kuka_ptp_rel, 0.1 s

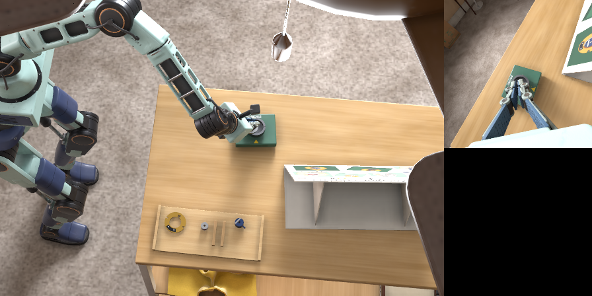R joints -9 58 -35 85 -98 -57 -105, 687 -15 914, 37 42 -82, 66 -75 -9, 4. Torso joints 405. Camera 655 -930 2807, -2 40 -92, 100 9 1

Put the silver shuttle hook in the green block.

PTP_REL {A1 -0.14, A2 0.28, A3 0.08, A4 -0.55, A5 -0.03, A6 0.12, A7 0.50}
GRIP(0.4)
